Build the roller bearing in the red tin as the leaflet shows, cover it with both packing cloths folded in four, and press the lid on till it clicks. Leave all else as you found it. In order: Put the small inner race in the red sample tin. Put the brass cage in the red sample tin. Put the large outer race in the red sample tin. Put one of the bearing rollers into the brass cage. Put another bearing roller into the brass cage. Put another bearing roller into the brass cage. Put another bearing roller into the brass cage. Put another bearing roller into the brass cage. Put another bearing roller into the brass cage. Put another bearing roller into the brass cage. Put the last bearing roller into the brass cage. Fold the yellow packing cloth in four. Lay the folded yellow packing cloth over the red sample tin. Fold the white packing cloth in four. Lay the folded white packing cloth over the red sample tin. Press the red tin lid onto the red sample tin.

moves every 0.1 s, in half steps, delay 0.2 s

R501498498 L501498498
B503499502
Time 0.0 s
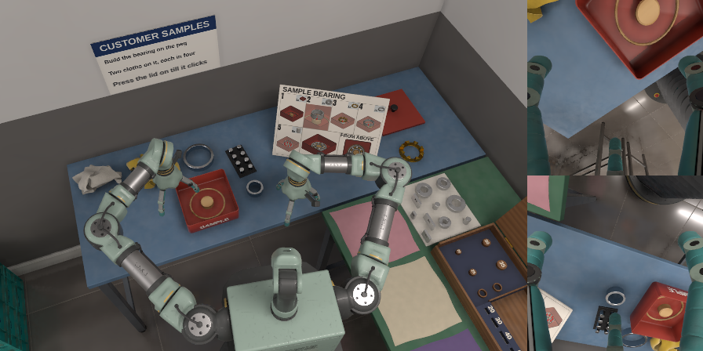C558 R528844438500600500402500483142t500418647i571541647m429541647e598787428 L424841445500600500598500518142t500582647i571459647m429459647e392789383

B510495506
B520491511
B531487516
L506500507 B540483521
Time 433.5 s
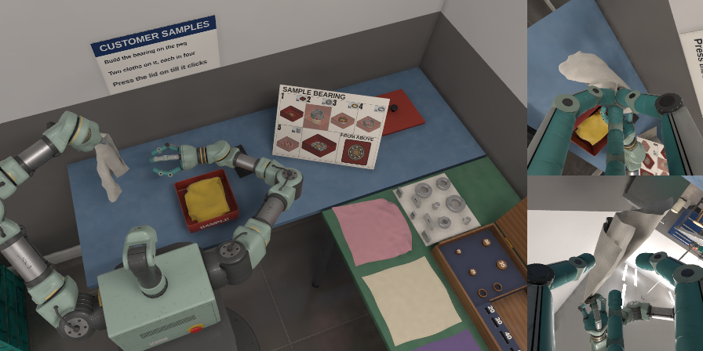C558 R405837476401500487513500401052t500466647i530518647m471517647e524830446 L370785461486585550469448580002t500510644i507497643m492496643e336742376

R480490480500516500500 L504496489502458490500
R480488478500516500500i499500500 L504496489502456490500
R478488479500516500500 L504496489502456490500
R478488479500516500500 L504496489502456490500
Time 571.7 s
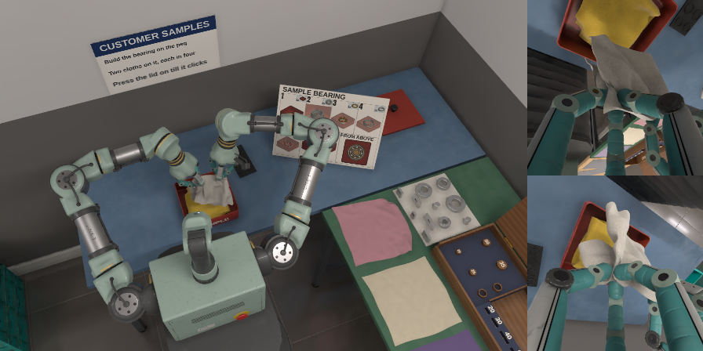C558 R467830454481596480408476469004t500488644i508502642m492506644e547775455 L448830447533595500513495599003t500511643i507496643m491496643e367772412

R535520430491500497500 L533520429491500497500
R530522436491500497500 L530524436491500497500
R526524446491500497500e517510494 L525524445491500497500
R517528459492500497500 L517526459492500497500
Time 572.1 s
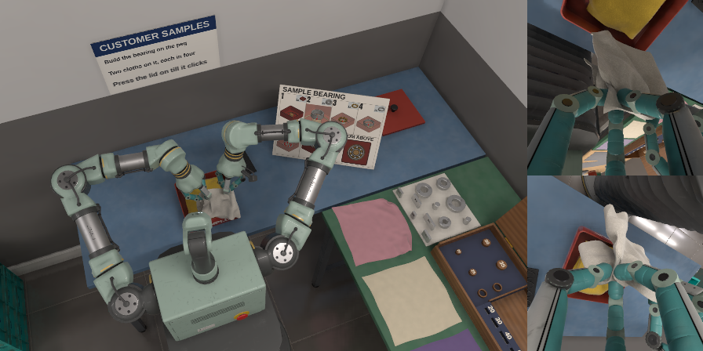C558 R473833442483596476408476470004t500488644i508502642m492506644e553776453 L454833435534594496513500599003t500511643i507496643m491496643e368774413

R510530472494500498500 L509530471494500498500
R503534480494500498500 L503536480
R501540485 L499540485496500499500
R500542489 L498542489
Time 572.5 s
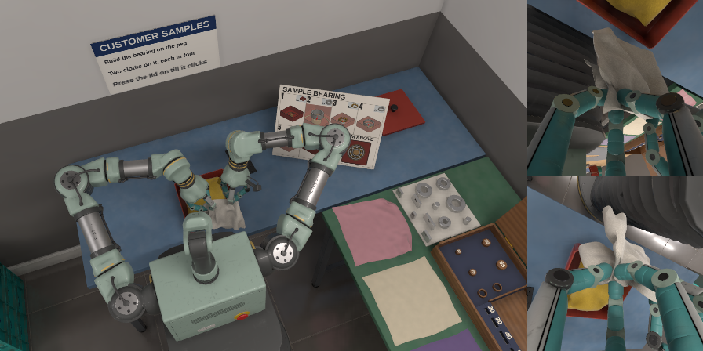C558 R476839437484595472407476471004t500488644i508502642m492506643e555778453 L456838430536593492513503599003t500511643i507497643m491496643e368777414

R501542492 L499542491
R500538494 L498538493
R500534496 L500534494
L500520496501500498500
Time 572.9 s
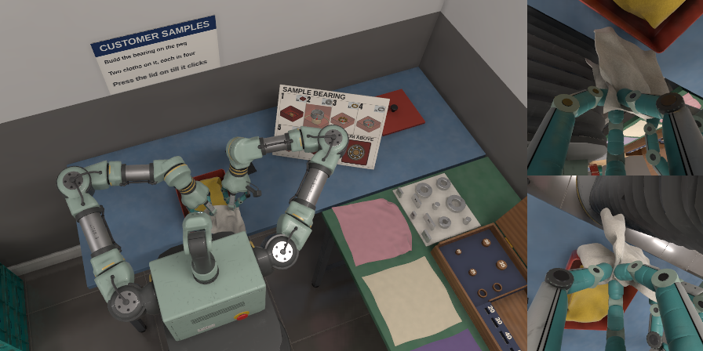C558 R476845436485594471407476471004t500488644i508502642m492506643e554782454 L456845428536593491513505599003t500511643i507497643m491496643e368781416

R499510497 L499510497
hold
hold
hold
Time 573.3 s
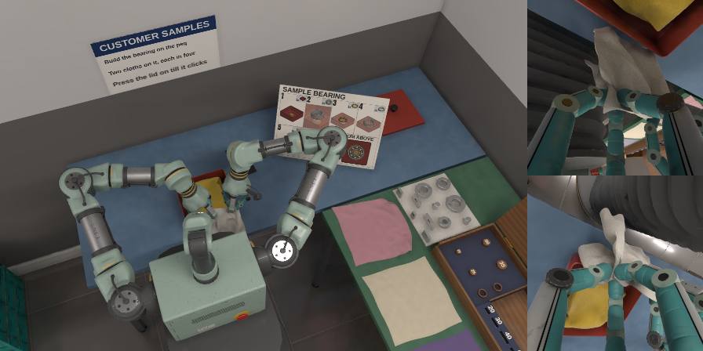C558 R476849436485594471407476471004t500488644i508502642m492506643e554784455 L456849428537593491513505599003t500511643i507497643m491496643e368784417

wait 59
R494500500498500499500 L494500500498500499500
R489502502 L490504505
R483506506 L484508509
R481508510 L481508512
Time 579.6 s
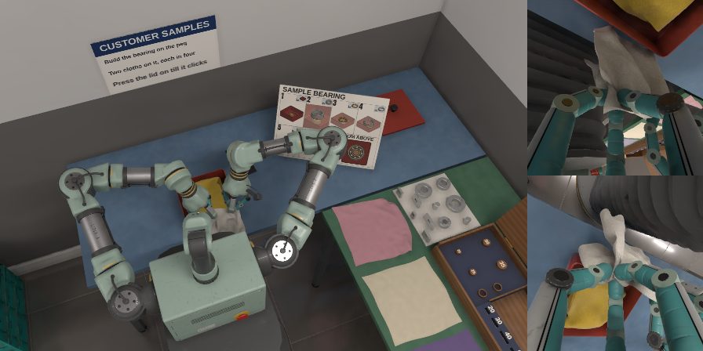C558 R476849436485594471407476471004t500488644i508502642m492506643e554785455 L456849428537593491513505599003t500511643i507497643m491496643e368784417

R479510516498500499500 L478510513498500499500
R479510518 L479510516
R479512522 L478512520
R480512525 L480512525498500499500
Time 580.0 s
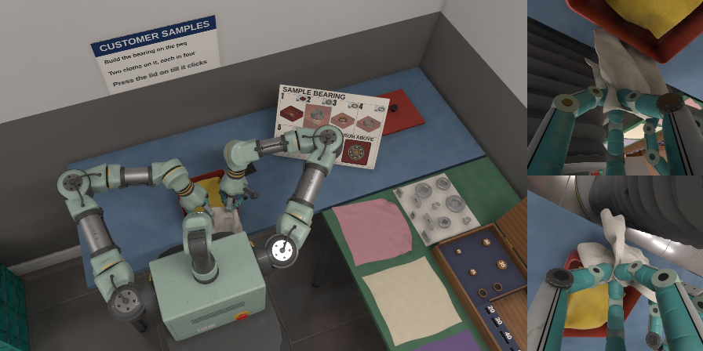C558 R472851438485594469407476471004t500488644i508502642m492506643e550786458 L453851431537592490513506599003t500511643i507497643m491496643e365787416

R481512529499500497500 L479514528
R482512532 L481512534
R480512535 L480512535
R481514540 L482512538
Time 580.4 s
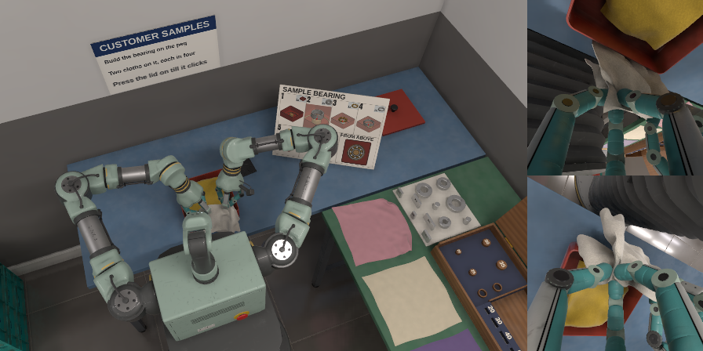C558 R469853443486594468407477471004t500488644i508502642m492506643e546788460 L450853435537592488513507599003t500511643i507497643m491496643e364789416

R480514542500500500500 L481514540498500499500
R482516542 L483516541
R482516542 L482516542
R483518541 L482518542
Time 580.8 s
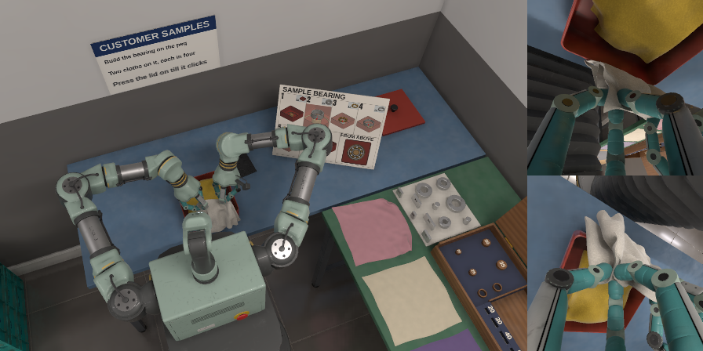C558 R466856449487594468407477472004t500488644i508502642m492506643e544789461 L447856441537592488513507599003t500511643i507497643m491496643e363791416

R483518541 L482518542
R483520541500500500500 L483520541
R483520541 L483520541
R484520539 L483520541
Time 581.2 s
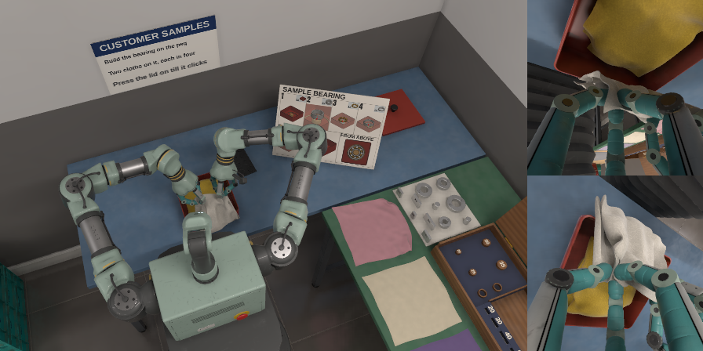C558 R463859457487594468407477472004t500488644i508502642m492506643e539793463 L444859450538592487514508599003t500510643i507497643m491496643e365794418

R484518539 L484518539
R484516539 L484516539
R484514539 L484516537
R484514537 L484514537
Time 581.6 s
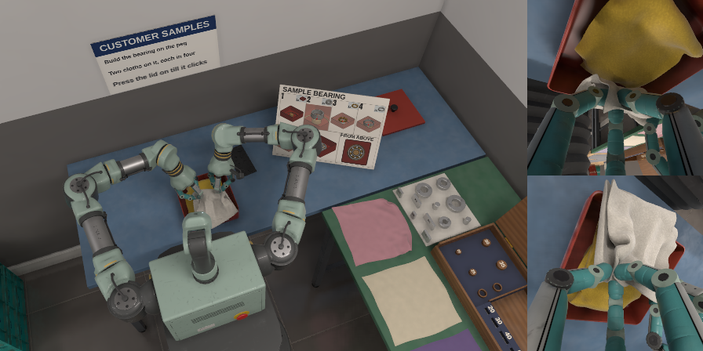C558 R460863464487593467407477472004t500488644i508502642m492506643e535796465 L441863457538592487513508599003t500510643i507497643m491496643e367797419

R485514535 L485514535
R486512533 L486512533
R486512531e472510507 L487512529
R487510529e470506506 L488510527
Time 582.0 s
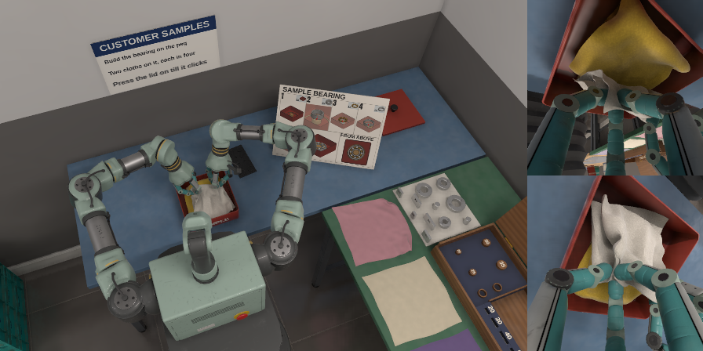C558 R458866471487593467407477472004t500488644i508502642m492506643e531798466 L439866463538592487513508599003t500510643i507497643m491496643e369799421

R488508526 L488508526
R489506524 L489506524
R491506518 L490504520
R494504515 L493502514
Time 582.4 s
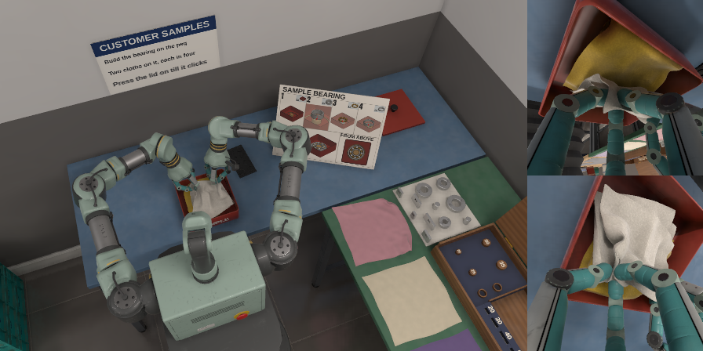C558 R456868476487594467407477472004t500488644i508502642m492506643e527799467 L437868469538592487513508599003t500510643i507497643m491496643e371801422

R497502509 L495502509
hold
hold
hold
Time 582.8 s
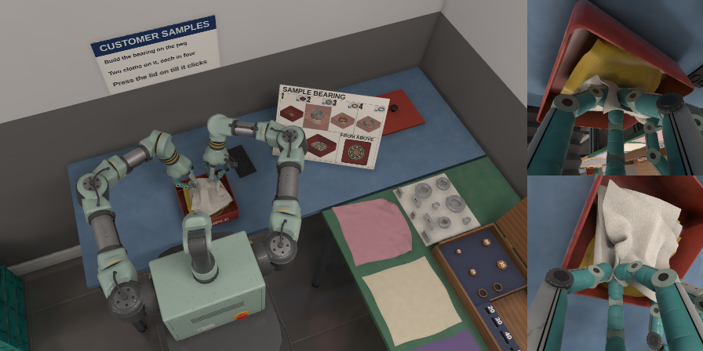C558 R455869479486594467407477472004t500488644i508502642m492506643e525800467 L436869472538592487513508599003t500510643i507497643m491496643e372802423

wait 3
R499502497 L499502497
R499506497 L499506497
R497512497 L497510497
R497512497 L497512497
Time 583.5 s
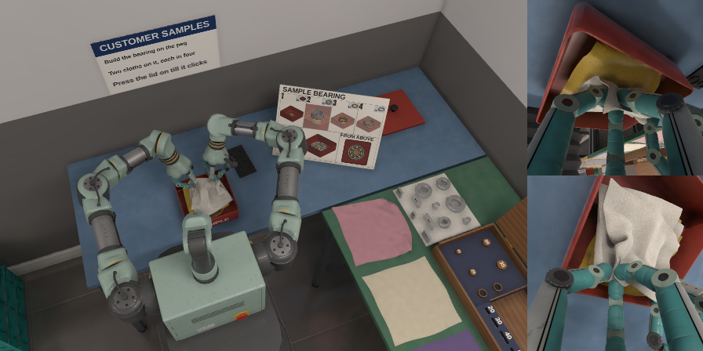C558 R455870479487594467407477472004t500488644i508502642m492506643e525801467 L435870472538592487513508599003t500510643i507497643m491496643e372802423

R497512497 L498512495
R499510497 L498512495
R499510497 L500512496
R499512497 L499514497
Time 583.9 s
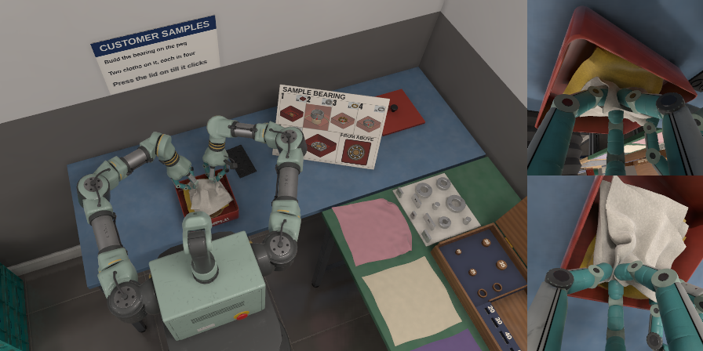C558 R454872479487594467407477472004t500488644i508502642m492506643e525802468 L435872471538592487513508599003t500510643i507497643m491496643e372804423

R499512497 L499514497
R499512497 L497514497
R499510497t500512494i486494492m515490490 Lt500490495i486507491m515508490
Rt500505498i495499498m506495497 L499504497t500497499i495502498m507503497
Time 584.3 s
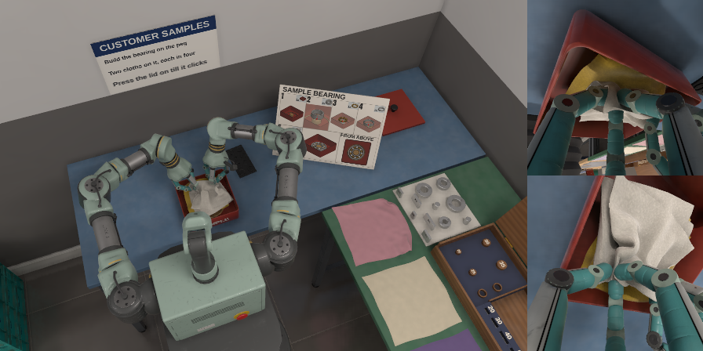C558 R454875479487594467407477472004t500488644i508502642m492506643e524804468 L435875471538592487513508599003t500510643i507497643m491496643e372805423

Rt500491501i509507503m491504502 Lt500511502i510493503m492494502
Rt500488502i513509504m488506503 Lt500513503i514491504m488492503
Rt500487502i515510504m486507503 Lt500514503i516490504m486491503
Rt500494501i508506502m492504501 Lt500506502i509495502m492495502
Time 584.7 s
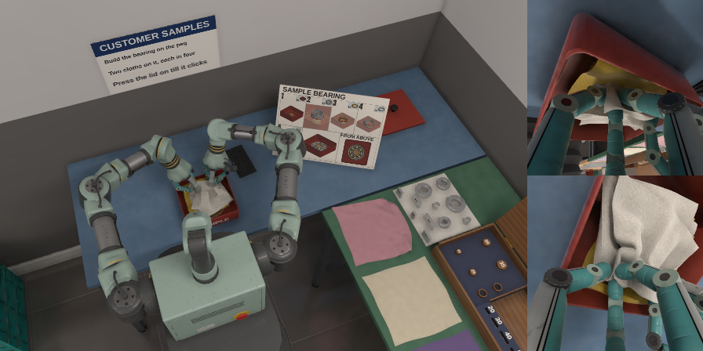C558 R454876479487594467407477472012t500484645i511505644m488507645e524804468 L435876472538592487513508599011t500516645i510494644m489494644e372806423

Rt500499500i503502500 Lt500502500i503498500
Rt500499500i501501500m496502501
R498496499t500498500i502501500m493503501 L499496497t500502500i502499500m498499500
R498494499m492504501 L499494497
R498490499 L497490497t500502500
R499488502m491503502 L494488498
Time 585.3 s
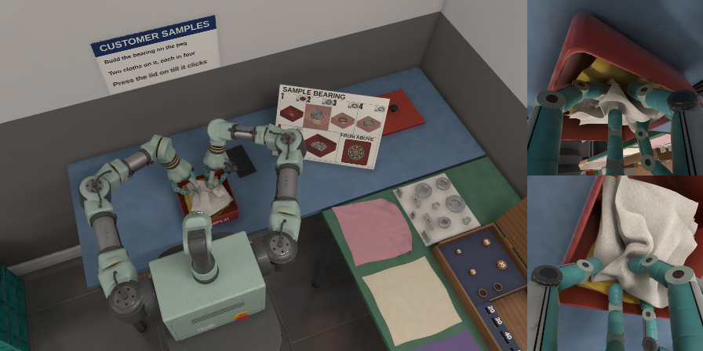C558 R454876479487594467407477472033t500474647i522513646m481512646e524804468 L435875472538592487513508599035t500525646i522487646m478487647e372806423

R501486503m492502502 L492486499
R501486503 L492484499
R503484503 L494484500
R502484501m498500500 L494484498
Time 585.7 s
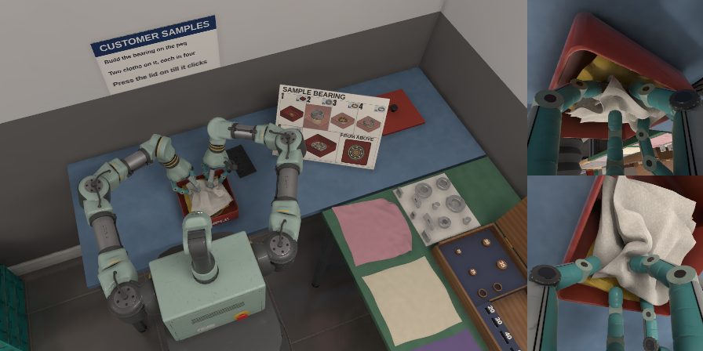C558 R454874479486594468407477471039t500473647i523513646m475515647e524804468 L435874472538592487513508599038t500527647i523487647m477487647e372805423

R502482501m502499500 L494484498
R502482501m504498499 L494482498
R501482503m504498499 L494482498
R501484503 L494484500
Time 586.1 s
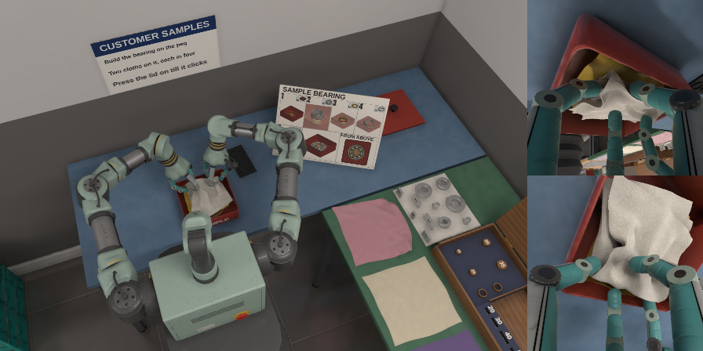C558 R455872480486594467407477472041t500473647i523514647m472515647e525802468 L434872472538592488513508599038t500527647i523487647m477487647e372804422

R501484503m502500500 L494484500
R502484501 L494484500
R501484503 L494484498
R501484503 L494484498
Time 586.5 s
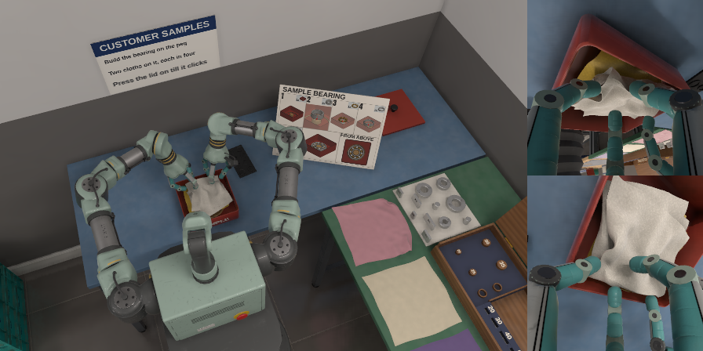C558 R455870481487594467407477472038t500473647i523514647m476514647e525801468 L432869472538592487513508599038t500527647i523487647m477487647e371802422

R501484503 L494484498
R500482500 L494484498
R502482501 L494484498
R501482503 L494484498
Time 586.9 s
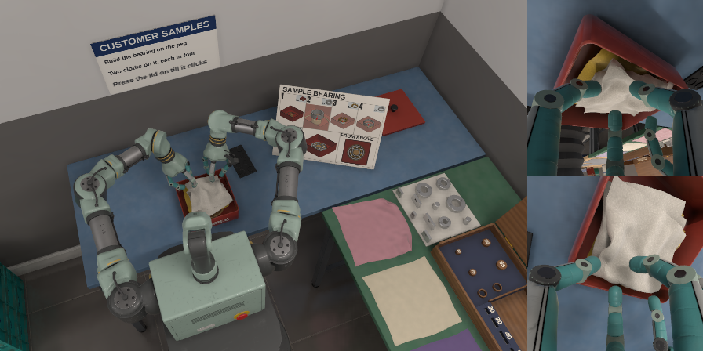C558 R455867482487594467407477472038t500473647i523514647m476514647e525800467 L432867473538592487513508599038t500527647i523487647m477487647e371800422

R501484503 L494482500
R501484503 L494482500
R502484501 L494484500
R501482503 L494484498
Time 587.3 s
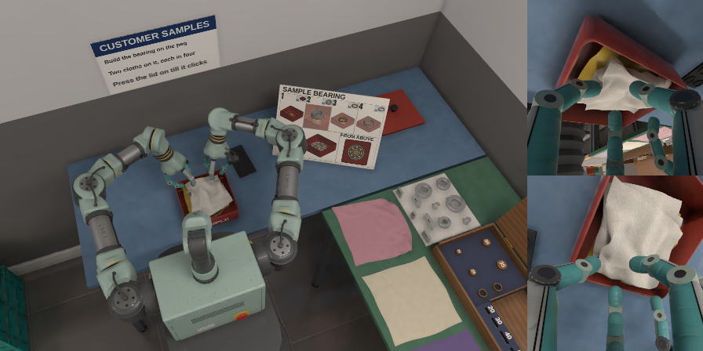C558 R456865483487594467407477472038t500473647i523514647m476514647e525798467 L431865473538592488513508599038t500527647i523487647m477487647e370799421

R501482503 L494484498
R501484503 L494484498
R502484501 L494484498
R502484501 L492484497
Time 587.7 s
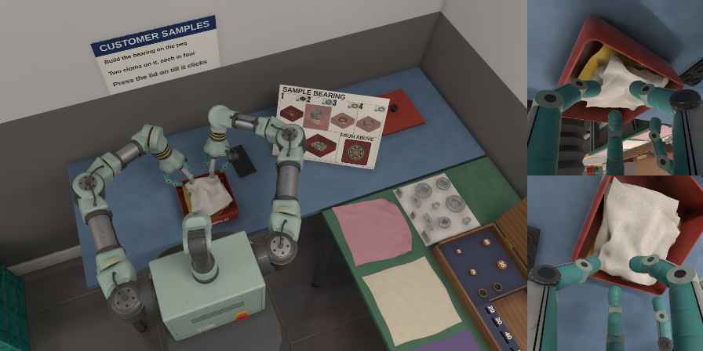C558 R456862484487594467407477472038t500473647i523514647m476514647e525797467 L430862473538592487513508599038t500527647i523487647m477487647e370798421

R501482503 L492484497
R501482503 L492484499
R501482503 L494484500
R502484501 L494484500
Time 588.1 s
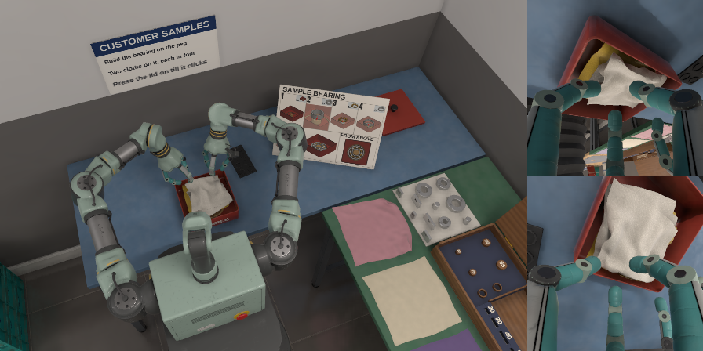C558 R456860484486594467407477472038t500473647i523514647m476514647e525796467 L429860473538592487513508599038t500527647i523487647m477487647e370796421

R502484501 L494484498
R502484501 L494482498
R501484503 L494482498
R502486501 L496486499
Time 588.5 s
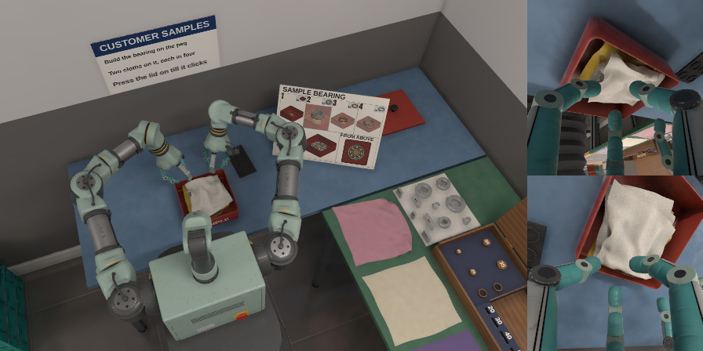C558 R457858485487594467407477472038t500473647i523514647m476514647e525795467 L428858474538592487513508599038t500527647i523487647m477487647e370795420

hold
L499496497
hold
hold
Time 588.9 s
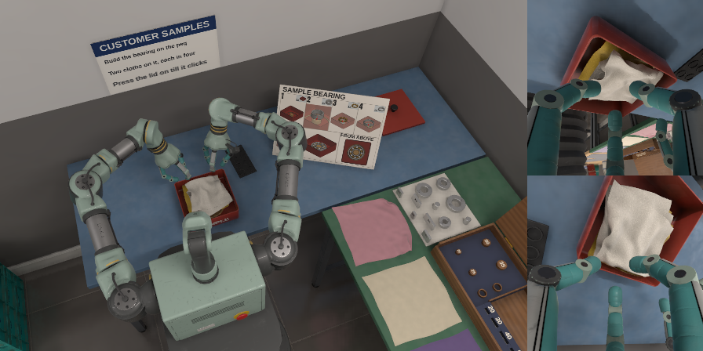C558 R457856486487594467407477472038t500473647i523514647m476514647e525794467 L427856474538592487513508599038t500527647i523487647m477487647e370794420

R503496497
R510494497
R518494498
R526492499 Lt500501500i501499500m499499500
R534490500 L501498496501502503500
R542488501 L505500498502506505500t500504500i503498500m497498500
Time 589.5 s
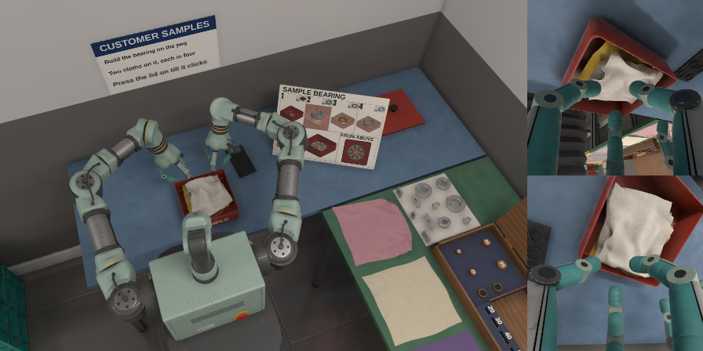C558 R459856486487594467407477472038t500473647i523514647m476514647e527793466 L427856474538592487513508599038t500527647i523487647m477487647e370794420

R553488501 L512502496505512510500
R561486501e543490488 L518504496508516514500t500504500i503498500m497498500
R570484502 L523506496510522519500t500505500i505497500m495497500
R576482503 L525506495511526521500t500503500i504498500m496498500
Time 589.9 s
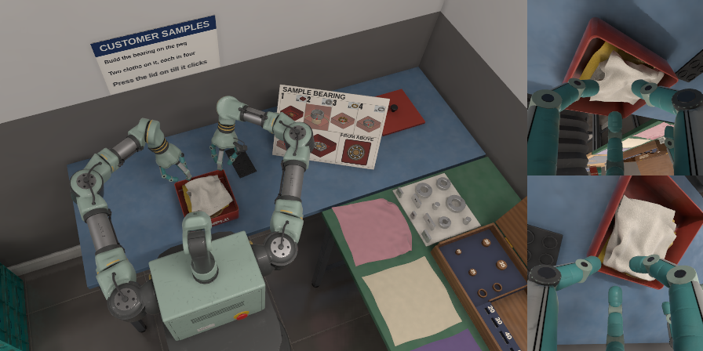C558 R466854486486594468407477472038t500473647i523514647m476514647e534793465 L428857474534593487517507598045t500531647i526485647m474485647e372793421

R580484498 L529508496512528524500t500506500i506497500m494497500
R582486496t500499500i501500500 L529508496512528526500t500503500i503498500m497498500
R583486490503496499500 L529510496514528526500t500508500i507496500m493496500
R581490488505494498500t500499500i501501500m499500500 L530510494512528524500t500503500i503498500m497498500
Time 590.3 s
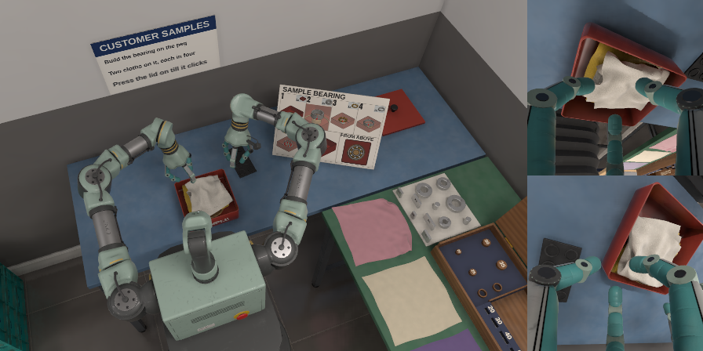C558 R477852487486594468407477472038t500473647i523514647m476514647e541791463 L432858474523597489529504596055t500535647i530482647m470482647e378790423

R579492482507490498500 L528512493509530521500t500507500i506496500m494496500
R580494481510488497500t500499500i501501500 L528516493505528515500
R579496478511486498500 L530524494497528508500i504498500m496498500
R579496476511488498500t500499500m499501500 L531532497492526499500
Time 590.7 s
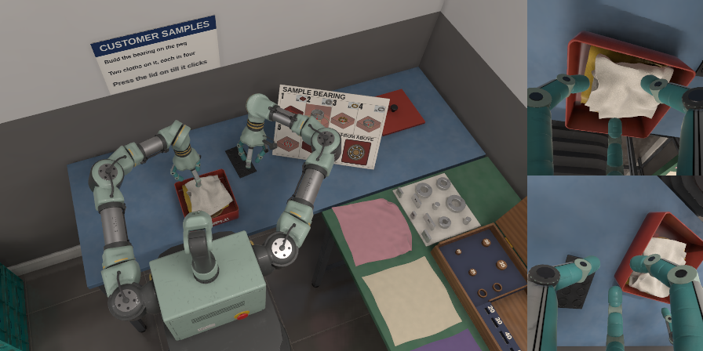C558 R493851485488595470408478468040t500472647i524514647m476514647e555792456 L437861474506600493546503589069t500543647i537478647m463478647e389787426

R579498476510488497500i501500500 L530538494486526493500
R579496476510488497500t500499500m498501500 L525540495485524490500
R581496477510488497500 L518538492488516493500
R582494475510488497500t500499500i501501500 L514536490
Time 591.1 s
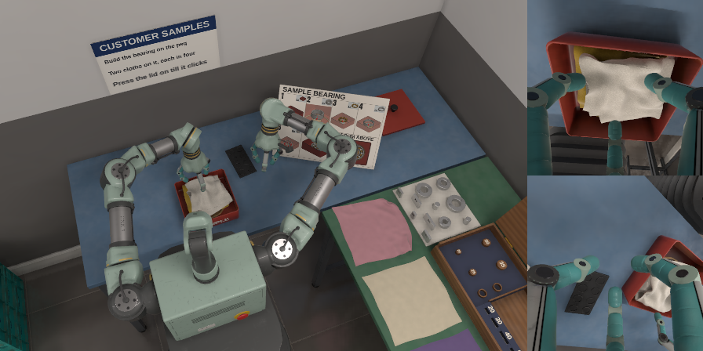C558 R507851482491596475410481460042t500471647i525515647m475515647e567793450 L442866473504599488559508581075t500545647i539477647m461477647e395792429

R582494475510488497500t500499500 L508528490
R580494474510488497500t500499500i501501500 L503518491
R579496476510488497500t500499500 L502508488
R579498476510488497500t500499500i501501500m499501500 L502504484501500498500
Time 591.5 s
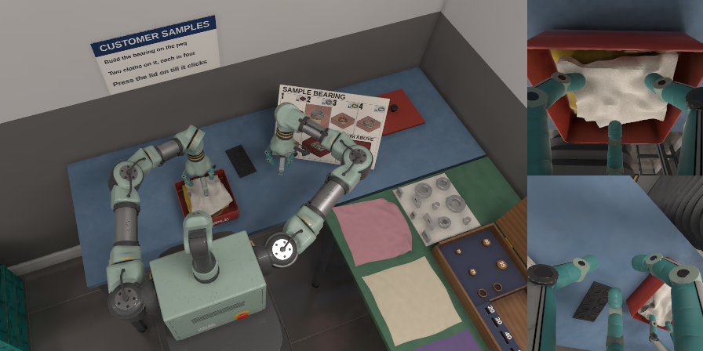C558 R519851479493598480413484454044t500470647i526515647m474515647e575795443 L445872472506598483563510577075t500545647i539477647m461477647e397796430

R581498477510488497500t500499500 L506500479
R582496475510488497500t500499500i501501500m499501500 L505498474
R580496474510488497500t500499500i501500500 L509496471
R580496474511488498500t500499500i501500500m499501500 L510496467
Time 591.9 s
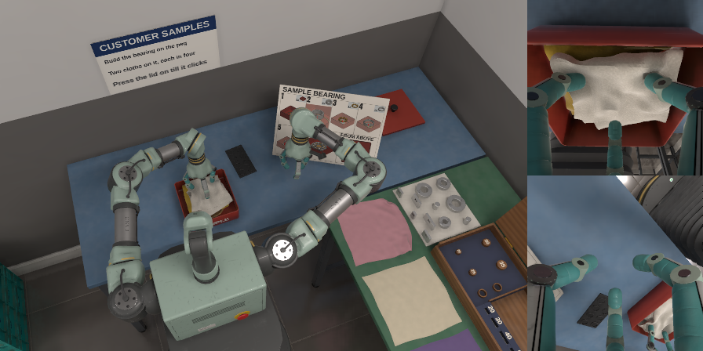C558 R534851476496599486417489446047t500469647i527516647m473516647e586799432 L446873470506598483563509577075t500545647i539477647m461477647e395796429

R580496474512488496500i501500500 L511496466
R579496476510488495500t500499500i501501500m499501500 L512496462
R575496477510490497500m499500500 L512496462
R570498479507490498500 L512498462
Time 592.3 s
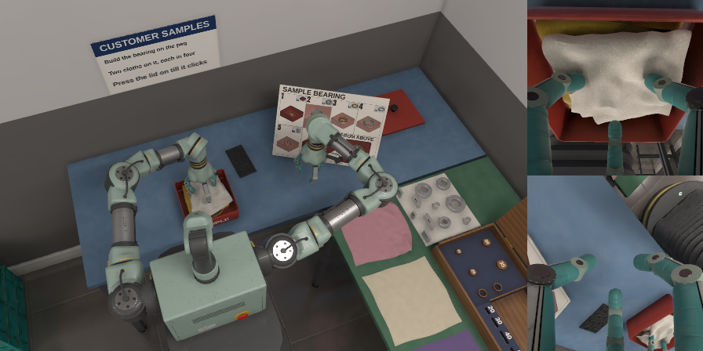C558 R546851473497600491420493440049t500468647i528516647m472517647e592803423 L447873466506598483563509577075t500545647i539477647m461477647e394796429

R561496480507490498500 L511498464
R554496482507492498500t500499500i501500500 L511498464
R544496484505494498500 L510498467
R535496487505494498500 L507498469
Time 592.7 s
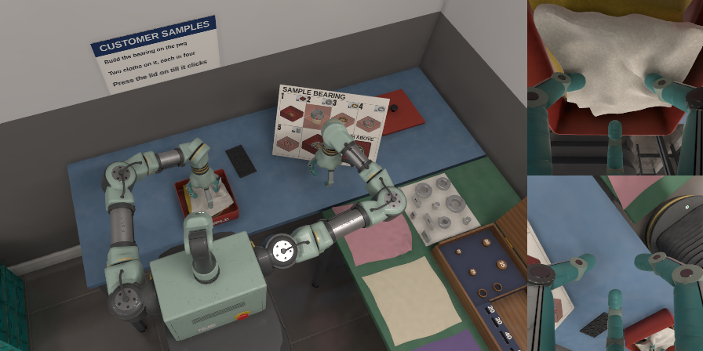C558 R560851469499600496424497435050t500467647i529517647m471517647e597808412 L450873459506598483563509577075t500545647i539477647m461477647e392794428

R525496490 L505498474
R515496493 L504498478
R508496495 L503498486
hold
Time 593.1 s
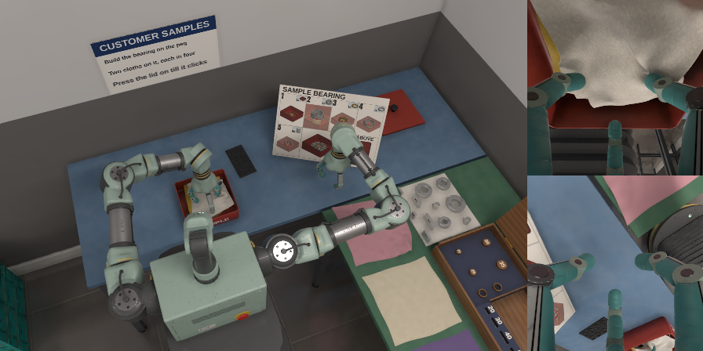C558 R566851468500600499426499432051t500466647i529517647m471517647e599810408 L451873455506598483563509577075t500545647i539477647m461477647e391794428

hold
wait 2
L498490495
L498480495502498501500
L492462493504496501500
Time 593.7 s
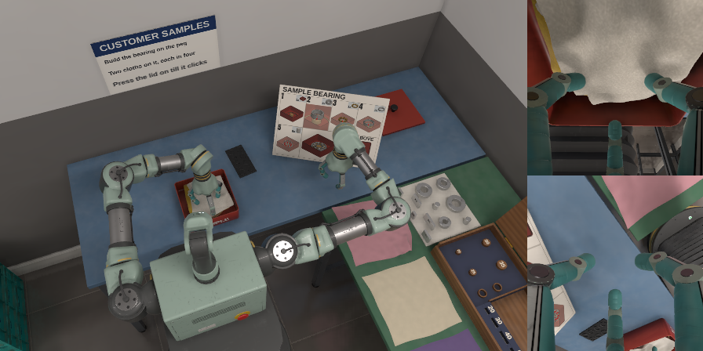C558 R567851467500600499426499432051t500466647i529517647m471517647e599810408 L452873454506598483563509577075t500545647i539477647m461477647e391794428

L487448489503494503500
L473436479503492503500
L463434473503488503500e466444477
L457446473505478504500
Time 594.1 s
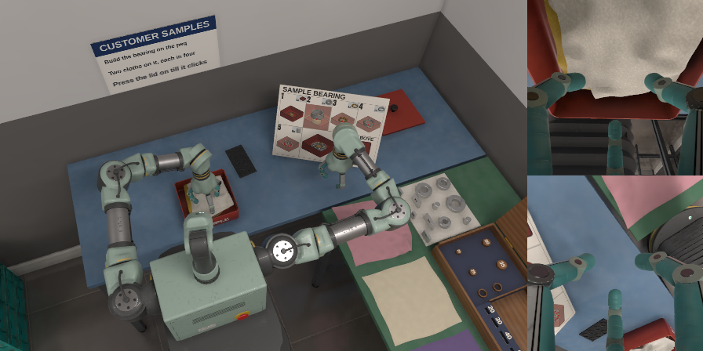C558 R567851467500600499426499432051t500466647i529517647m471517647e599810408 L451869453506599485562508578075t500545647i539477647m461477647e389790427

R499496497 L458460474505468504500
L455474473502462505500
L448476468502458505500
L439478464502458505500
